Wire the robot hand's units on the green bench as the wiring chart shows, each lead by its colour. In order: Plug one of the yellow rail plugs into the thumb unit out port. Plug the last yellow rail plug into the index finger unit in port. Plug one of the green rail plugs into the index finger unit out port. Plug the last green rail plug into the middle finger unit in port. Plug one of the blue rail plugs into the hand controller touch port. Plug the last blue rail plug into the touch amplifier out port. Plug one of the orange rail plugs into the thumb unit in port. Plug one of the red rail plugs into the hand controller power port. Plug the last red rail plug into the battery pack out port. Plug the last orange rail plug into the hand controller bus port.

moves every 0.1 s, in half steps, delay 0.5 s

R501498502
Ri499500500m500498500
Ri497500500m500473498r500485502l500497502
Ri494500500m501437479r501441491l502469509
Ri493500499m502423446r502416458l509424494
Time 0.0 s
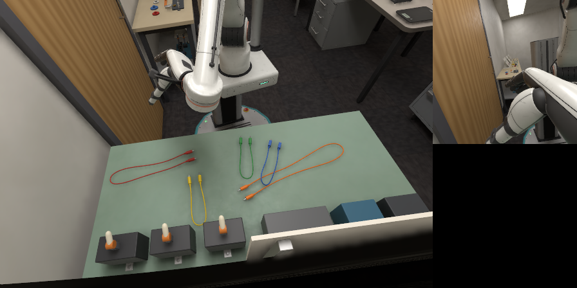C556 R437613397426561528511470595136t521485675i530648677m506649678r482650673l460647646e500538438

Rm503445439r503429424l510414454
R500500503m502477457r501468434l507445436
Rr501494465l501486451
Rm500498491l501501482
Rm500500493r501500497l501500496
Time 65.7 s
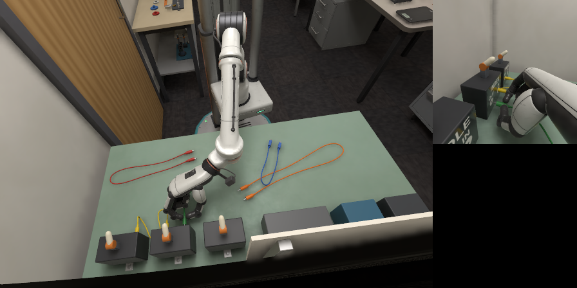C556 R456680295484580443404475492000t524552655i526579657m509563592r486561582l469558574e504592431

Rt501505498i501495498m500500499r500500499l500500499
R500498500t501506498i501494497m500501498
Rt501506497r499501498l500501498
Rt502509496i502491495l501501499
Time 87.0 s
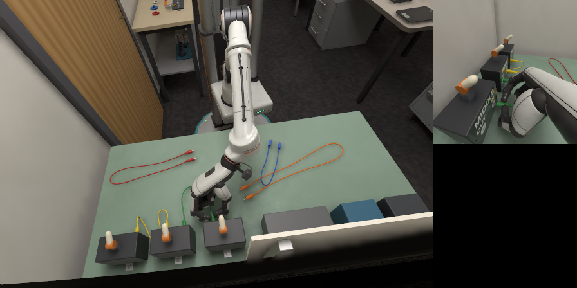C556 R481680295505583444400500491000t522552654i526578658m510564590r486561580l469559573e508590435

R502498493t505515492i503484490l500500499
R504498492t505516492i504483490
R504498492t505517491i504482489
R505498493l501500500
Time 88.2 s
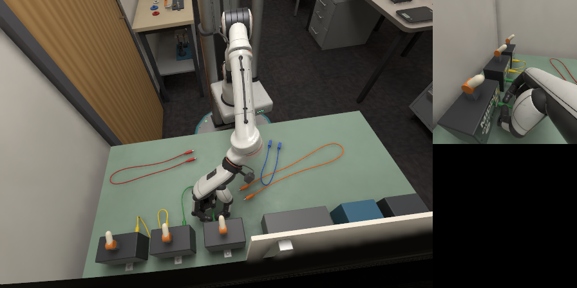C556 R482680293505583444400500492000t523552654i526578658m510564589r486562579l469559572e508591433

hold
hold
R503498500
R499498506
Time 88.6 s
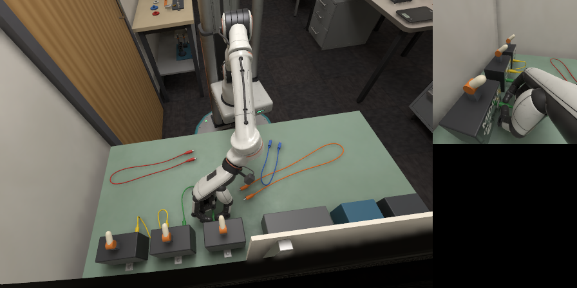C556 R482680292505583444400500492000t523552654i526578658m510564589r486562579l469559572e509592432

hold
hold
Rt502513493i503486492
Rt501505498i501495498
Rt500499500i500501500
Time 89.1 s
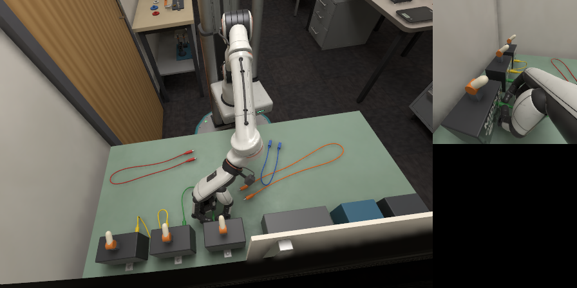C556 R482680292505583444400500491000t523552655i526578658m510564589r486562579l469559572e508592433

Rt500498500
R500500503t500498500i500502500
Rt500497500i500502500
Rt500494500i499507500m500499503r500499502l500499502
Rt500492500i498512499m500499508l501496504
Rt501495500i499509499m500497511r500497508l500499506
Rt501499500i500503499m499498510r500498505l502497506
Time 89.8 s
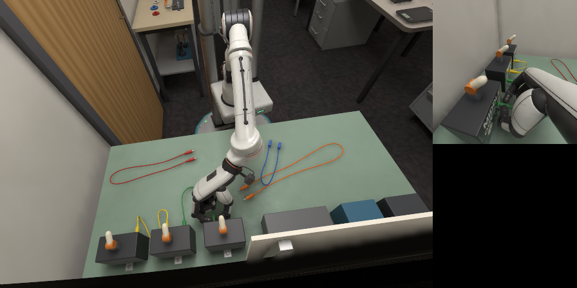C556 R482680292505583444400500491000t524551655i526579658m510564589r486562579l469559572e508591433

Rm499500508r500498509l501499507
Rr500499507l501499506
Rm500501503r500499506
Rl500500502
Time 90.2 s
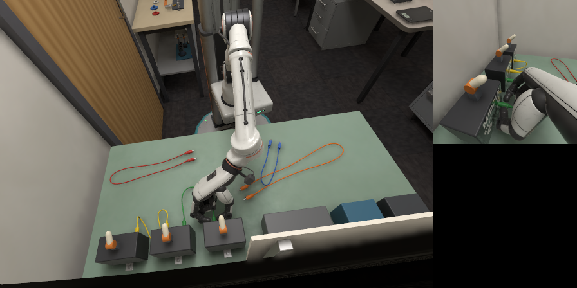C556 R482680292505583444400500491011t524544655i525589657m510563594r486560581l469557574e508591433

hold
Rm500500501r500500501
Rl501500501
R500494503t500497500i499503500
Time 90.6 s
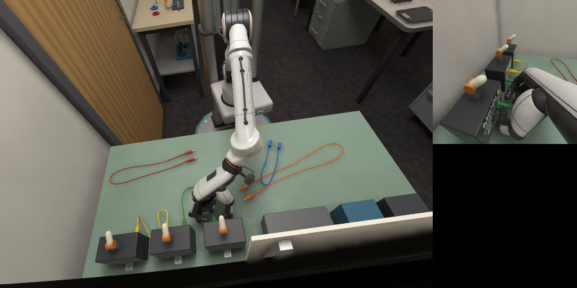C556 R482680292505583444400500491011t524544655i525590657m509562604r486558592l470555583e508591433

R499474511500494500500t499491500i498508500
R501454523503486500500t498486504i498513504
R512444539506472501500t495484513i497516514
R529452551508460501500t497485519i498511519
R544466557511448504500t500489516
R554484556512442505500i500501506
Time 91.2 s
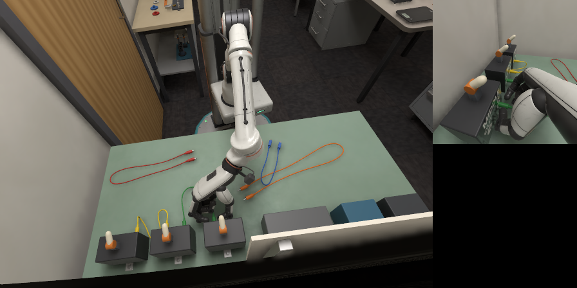C556 R482678293506583444401500490015t524541655i524593657m509562605r486557594l470555585e508590434

R552494550509446505500t501498503i500504502
R546498543508450504500t503500501
R539500535507454502500t502499500
R533500530504460502500t499499500
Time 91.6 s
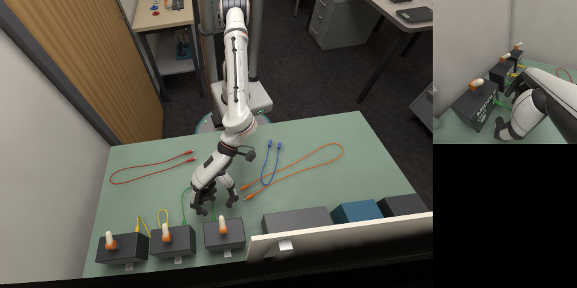C556 R488668303519586453407500463043t521521673i521610676m509562605r486557594l470555585e507584450

R530500527500464500500
R529500525500464497500
R526500525500464497500
R529500525502464499500
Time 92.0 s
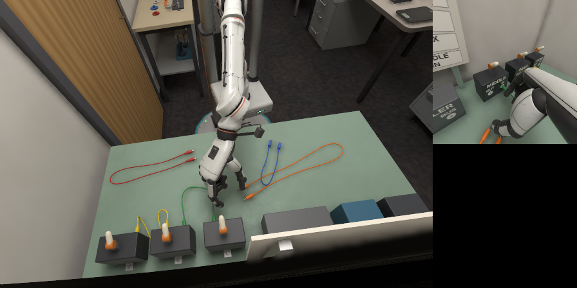C556 R499668313531590468427500431047t524519677i521614678m509562605r486557594l470555585e506581460

R529502525502464499500
R530500524500462497500
R536500528500456497500
R540500532500452497500
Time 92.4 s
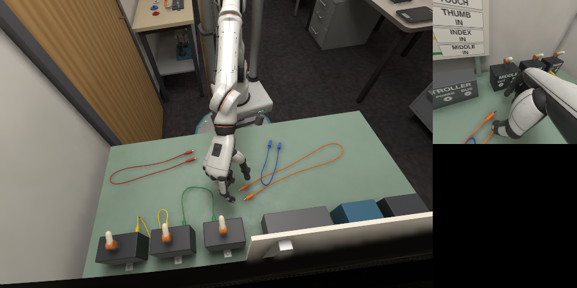C556 R506668319538590477448500414048t522519677i521614678m509562605r486557594l470555585e506581463

R545502536500446497500
R550502539500440497500
R554502544502436496500
R555500545502438493500
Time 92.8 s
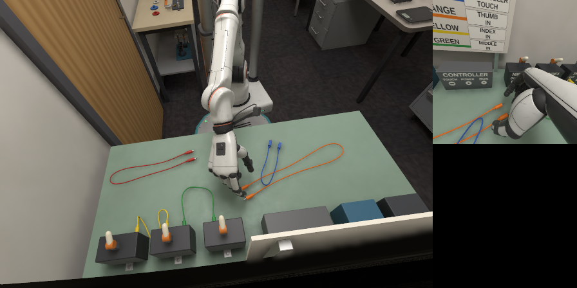C556 R513668325542590489475500403048t522519677i521614678m509562605r486557594l470555585e505581464

R558502545505438491500
R561502548507438486500
R565504550509440485500
R567506553510442487500
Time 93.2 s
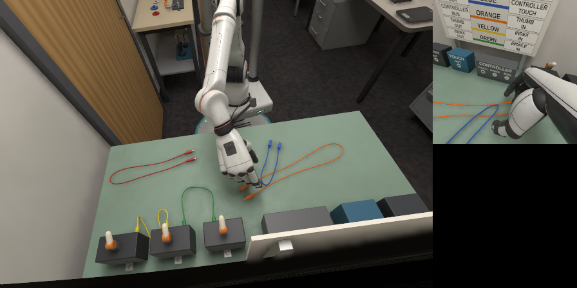C556 R523669335543590508517500402048t522519677i521614678m509562605r486557594l470555585e504581459

R565514553512448490500
R556522549511456491500
R541528537508470494500
R523532522505486496500
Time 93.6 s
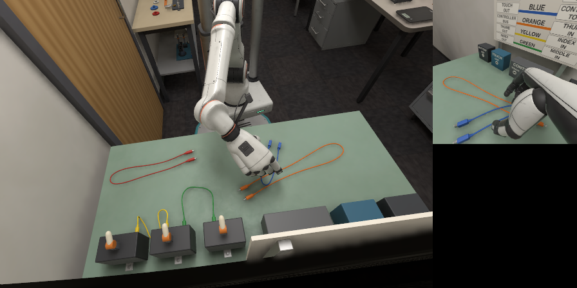C556 R536669346541587529558500419048t522519677i521614678m509562605r486557594l470555585e503584450

R510524512
hold
hold
hold
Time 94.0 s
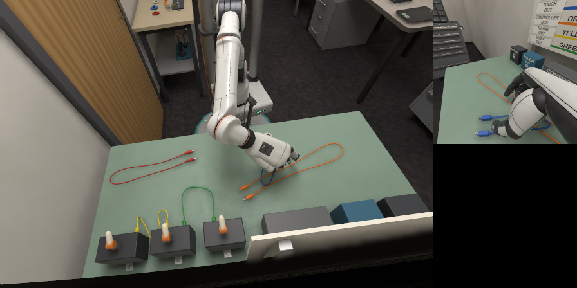C556 R547673357533583545581500441048t522519677i521614678m509562605r486557594l470555585e504587441

R505504509
R513510515
R515516519500498500500
R514518517
R510520512
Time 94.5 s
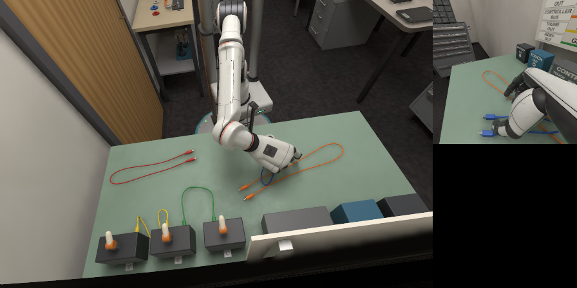C556 R549676358533582547582500442048t522519677i521614678m509562605r486557594l470555585e505588440

R504518507500498500500
R490512510500492500500
R481504515500484500500
R477500519500478500500
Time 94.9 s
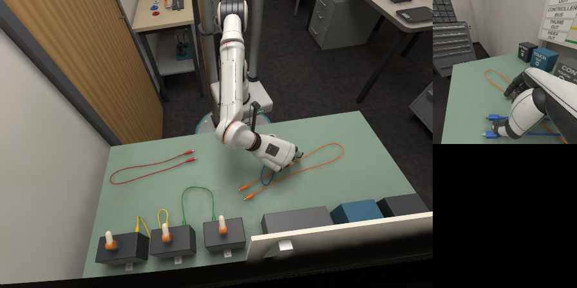C556 R552680361533582547582500443048t522519677i521614678m509562605r486557594l470555585e505587441

R477500519500476500500
R476500518500478500500
R474498516502478499500
R476490515503480500500t498499500
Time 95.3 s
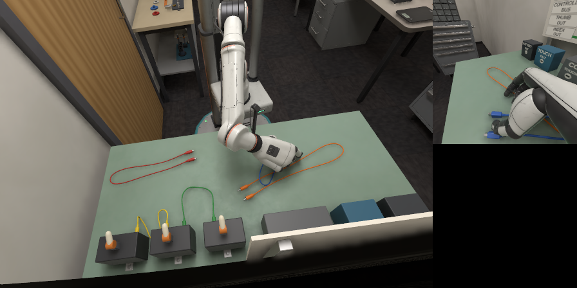C556 R550682364530582549586500448048t522519677i521614678m509562605r486557594l470555585e505588440

R479484512501482502500
R476486509500484500500
R474494509502488499500t501500500
R471500506503494500500
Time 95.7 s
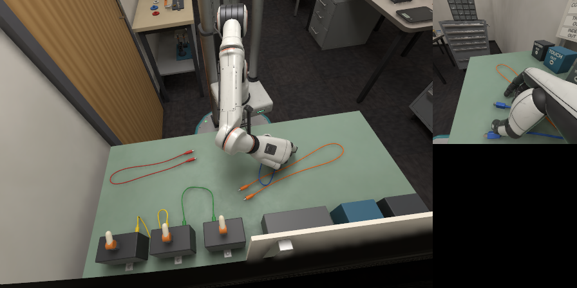C556 R545682367522582553593499463047t522519677i521614678m509562605r486557594l470555585e504589436

R473502504
R481502502
R491498502t499501499i500496495
R498490501t500506492i501491485
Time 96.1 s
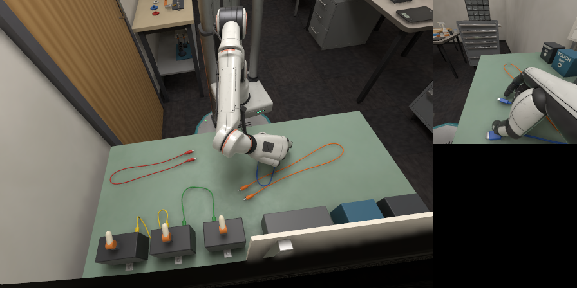C556 R539680370516582555596499473047t521519677i521614678m509562605r486557594l470555585e504590435

R500482500498498501500t501511483i502488480
R506482495t501508484i502490485
R512488493497500500500t500502491i502490493
R515496490497500500500t500504493i501492499
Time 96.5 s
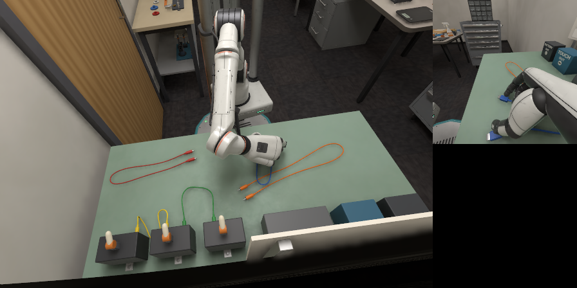C556 R535680370515582556597500474046t522520676i521612677m509562605r486557594l470555585e502591434

R515498490496500501500t501510495i500495500
R515502490t500503498i500499499m500500499r500500499l500500499
R515504490497500500500t501506497i501493497m500500496r500500497l500501497
R514506489497500500500t500499499i500499500m500500501r499500500l500501500
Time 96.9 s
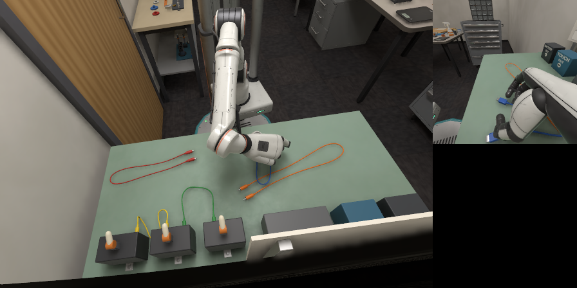C556 R536678369514582555597500475028t523530660i524598657m509562605r486557594l470555585e503590435

R514506489t501505499m500500502r500500501l500500501
R512510493497500500500t500505499i500498500m500500501r499500500l501500500
R507512496496500501500t501502500i500501500m500500501r500500501l500500501
R503508500t500501500
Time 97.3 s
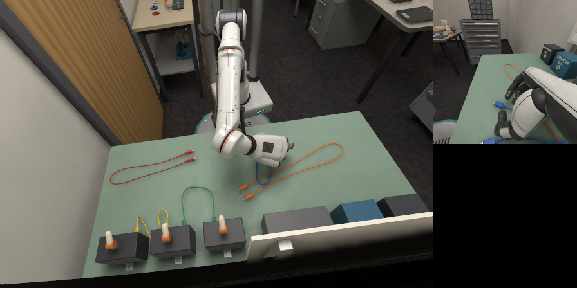C556 R540678366514583553597500475019t523536656i524592656m509562604r486557593l470555584e504591433

R500502500
hold
hold
R503504513500504500500
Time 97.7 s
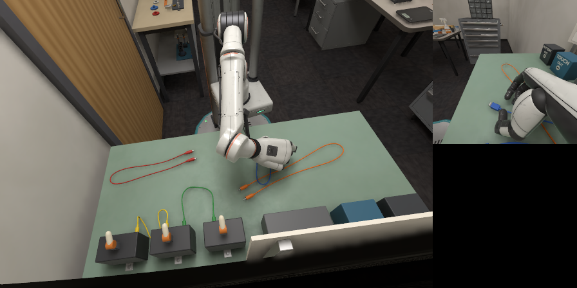C556 R542681364513584552597500475013t524542654i525590656m509561605r486557593l470556584e505592432

R505512525500510500500
R506520529500514500500
R505522525499514498500
R503522516499512498500
R500520510500508500500
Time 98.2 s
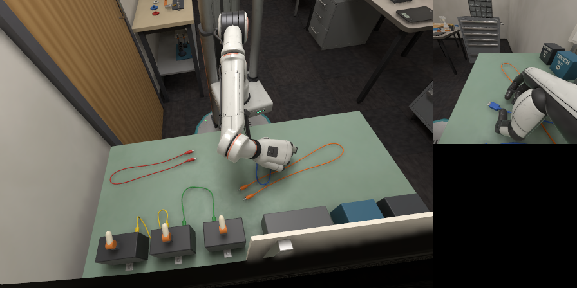C556 R543681364513585551597500475015t524541654i525592656m509561606r486557594l469556585e505592433

R499512506500504500500
hold
hold
Rt500499501
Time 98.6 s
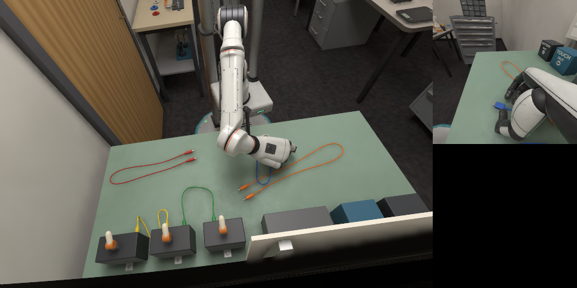C556 R544686369518584550594500466015t524541654i525592656m509561606r486557594l469556585e505589438

hold
R500500503t500504501i500496501
hold
Rt500504500i501495500
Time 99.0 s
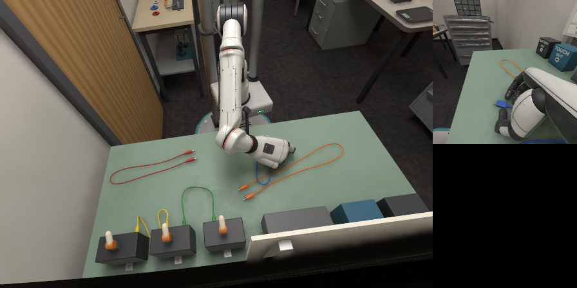C556 R544688369520584550593500463014t524541654i525592656m509561606r486557594l469556585e505589438

Rt500503500i501495500
R498500501i500495500
Rt499502500i500495500
Rt499503500i500495500
Rt499504500i500495500
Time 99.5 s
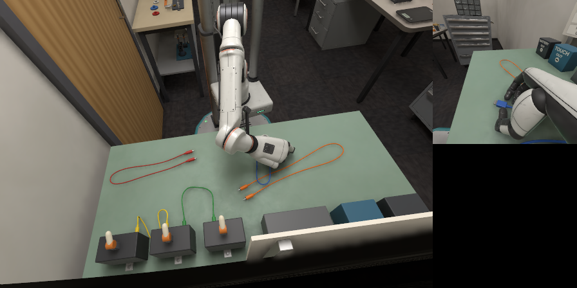C556 R544688369520585550593500463009t525545655i525589657m509561606r486557594l469556585e505589438

Rt499500500i500499500
Rt500507497i501492496m500501497r500500497l501500498
Rt501514493i503486492m500499495r500500496l501501496
Rt502519492i504482490m500499495r500500496
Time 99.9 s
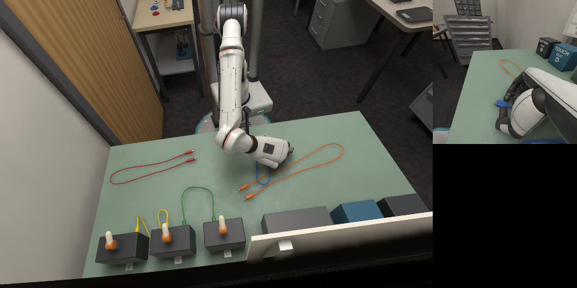C556 R544688369520585550593500463004t525547655i525583657m509561606r486557594l469556585e505589438

Rt501514494i502486493m500500495r500500496l501501496
Rt501509496i501490495m500500495r500500496l501501497
Rt501508497i500491496m500500496r500500496l501501497
Rt501510496i502489495m500500496r500501496l500501497
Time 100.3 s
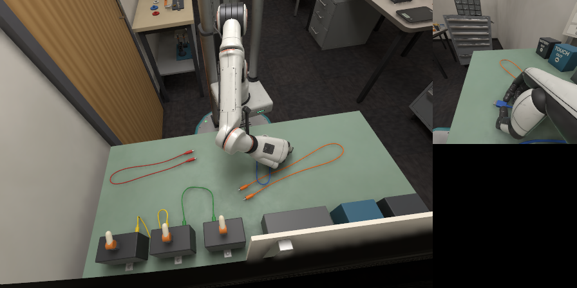C556 R544688369520585550593500463002t525548654i526581657m509562603r486557592l470556583e505589438

Rt500508497i501491496m500500496r500501496l500501497
R500488503498504501500m500500496r500501496l500501497
R500470503496512501500t501509496i502490495m500501496r500501496l500501497
R500452497493526504500l500501497
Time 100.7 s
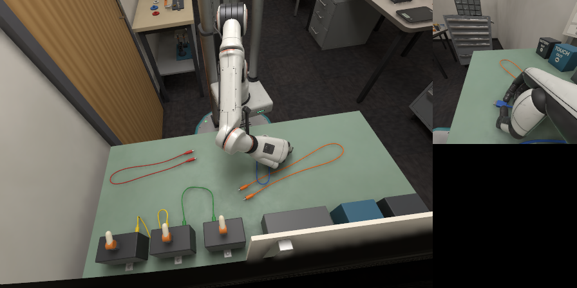C556 R544688369520585550593500463001t525549654i526581657m509561597r486557587l470558578e505589438

R501448486487538506500t501509497m500502498r499501497
R505454475485548510500t501510496i502489494m500502498r499502498
R506464466483554514500t501512495i502487493
R508472462481556515500t502514494i503486492r500502499
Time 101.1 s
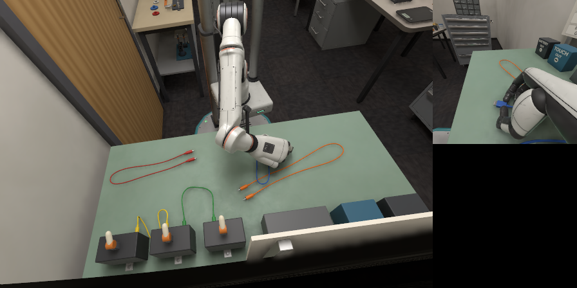C556 R544685370521585548591500460001t524549654i526581657m509561592r486559582l469559575e505587441

R511478463483558517500t502516493i503484491
R509482464487558516500t502517492i503483490
R509484464492556509500t503518492i504482490
R509488467494552505500
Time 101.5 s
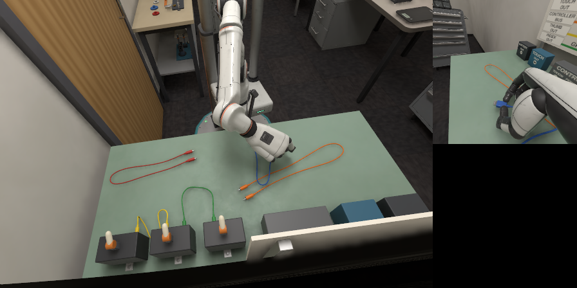C556 R546676363528591531573501432003t524549654i526581657m509564589r485560580l469560573e506581459

R507492471497546503500
R507494474496542501500
R507496476497540500500
R508496478497538500500t503519490
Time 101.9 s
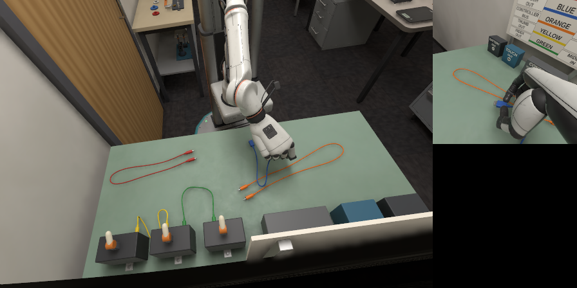C556 R548673354528595513538502408002t524549654i526581657m509564589r486561579l469560572e508580473

R508498478498536501500
R506498479498534501500
R505500478498534501500
R507500476498536501500t504519490i493483489
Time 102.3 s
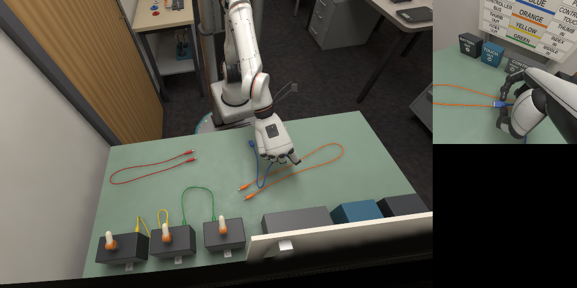C556 R549672348530595503507501400001t524549655i536579657m509564589r486561579l469560572e507580476

R508502478500538500500
R508504475500540500500t505519490
R509506470500546500500
R509506464498554501500
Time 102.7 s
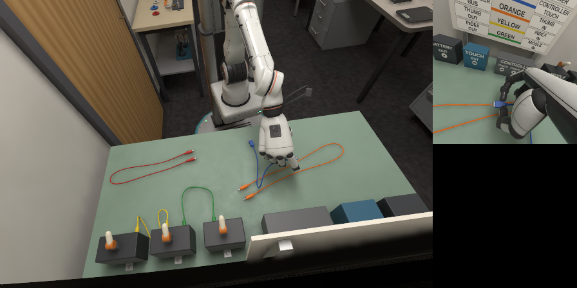C556 R551672342530595495480501402001t524549655i536579657m509564589r486561579l469560572e508580475

R511510463496558498500
R514512460493560495500
R512514459488558492500t505519490
R512516459483558488500
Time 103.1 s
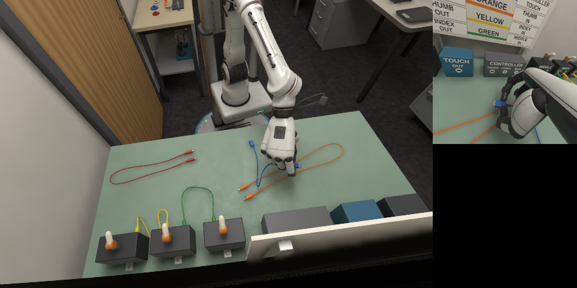C556 R552672336527595486451501413001t525549655i533580657m509564589r486561579l469560572e511580469

R511518457480556488500
R514518454480554491500
R513516453481550495500
R510514453485542497500t506519490i496482489
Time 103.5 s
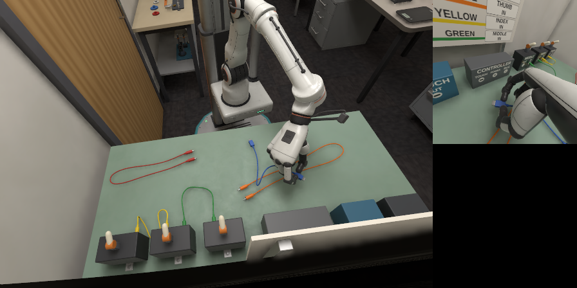C556 R555675327522593470419501442001t526549655i533580657m509564589r486561579l469560572e518583456

R508512457489528499500
R505508465494514499500t500519491i497482490
R500504482497506500500
hold
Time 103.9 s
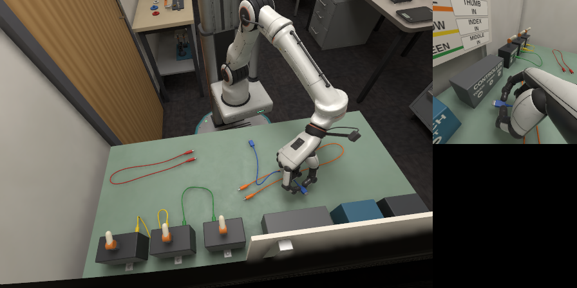C556 R557678316512585449402501479002t526549655i533580657m509564589r486561579l469560572e529589443

hold
Rt502515493i503484491l500500499
R500496500t502511496i502488494m500501498r499501498
R499494496t502510496i502489494m500500499r499501499
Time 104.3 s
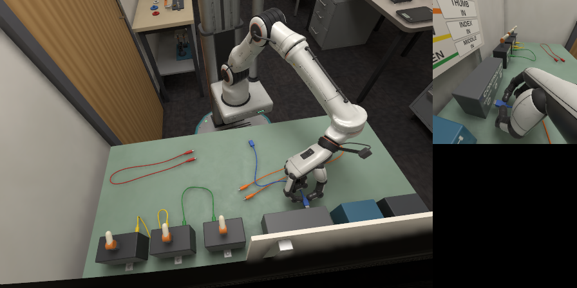C556 R558680308504583444400501493002t525549655i526581658m509564589r486561579l469560572e535596434

R499494493
R499496493m500500501
R499496493
R498498494
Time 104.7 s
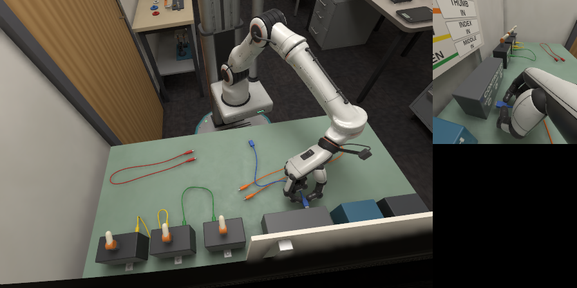C556 R558680308505583444400501493002t524549655i525581658m509564588r486561579l468560572e535596434

R498498494
R501498494
R501496494
R501498494
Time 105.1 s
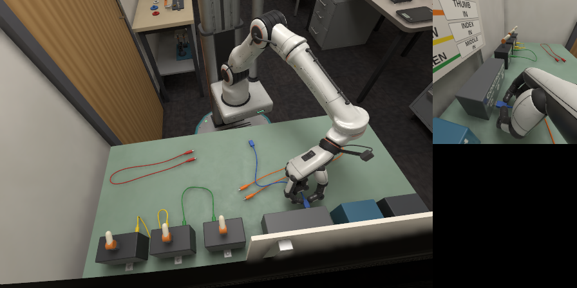C556 R558679306505583444400501493003t524549655i526581658m509564588r485562578l468560571e535597433

R499498496r500500501l501500501
R499498496t502513495i503487493
R498498501t502516493i503484491
hold
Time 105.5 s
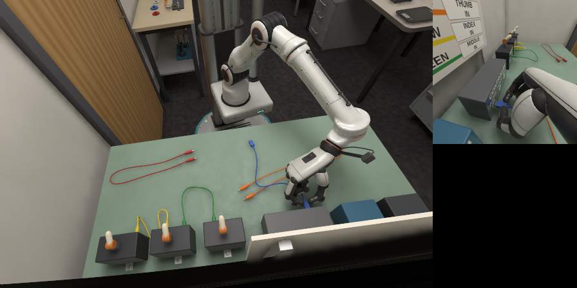C556 R559679305505583444400501493003t524549655i526581658m509565588r485562578l468560571e536597432

hold
hold
hold
hold
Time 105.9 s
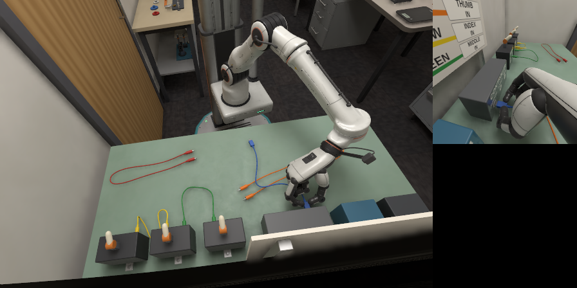C556 R558679304505583444400501493002t524549655i526581658m509565588r485561579l468560572e536598432

Rt502512495i502488493m500500499r500501498l500500499
Rt502510496i502489495r500500499
Rm500499500
Rm500500501l501500500
R499498498t502512495i503488493
Rt501511496i502489494
Rt502513495i502487493
R499500496t502514494i502485492
R499500496t503516493i504483491
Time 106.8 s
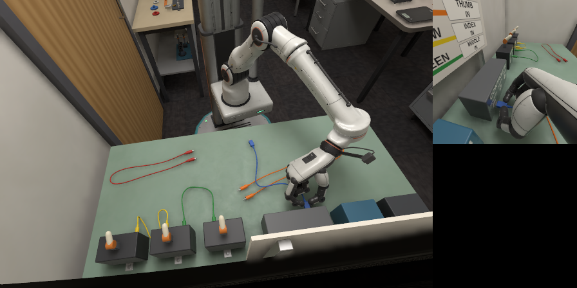C556 R559679305505583444400501493002t524549655i525581658m509564588r486561579l468560572e536597432

R501500494t503518492i504482490
R501498492t503520491i503480489
R502498490i500480488
R505500491
